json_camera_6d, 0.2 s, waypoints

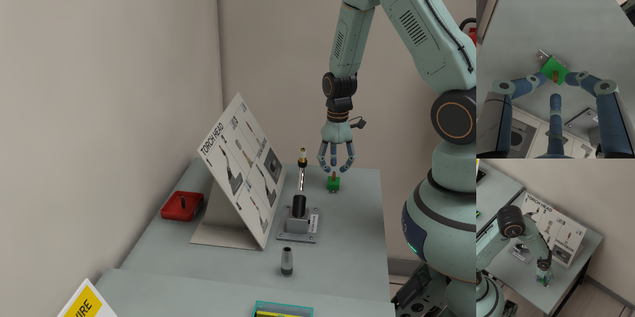R 286 22 1400, 4 89 45, -6 45 -89, 31, tips 0 -24 147, 20 12 147, -20 12 146. Base. Camera 722, -4 -90 -44
{"arm": {"position": [0.286, 0.022, 1.400], "rotation": [0.998, -0.009, -0.070, -0.058, 0.448, -0.892], "gripper": 0.031, "thumb": [0.000, -0.024, 0.147], "index": [0.020, 0.012, 0.147], "middle": [-0.020, 0.012, 0.146]}, "base": [0.000, 0.000, 0.000]}

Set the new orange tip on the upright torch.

{"arm": {"position": [0.286, 0.041, 1.411], "rotation": [0.998, -0.009, -0.070, -0.058, 0.447, -0.892], "gripper": 0.032, "thumb": [0.000, -0.025, 0.147], "index": [0.021, 0.012, 0.147], "middle": [-0.020, 0.012, 0.146]}, "base": [0.000, 0.000, 0.000]}
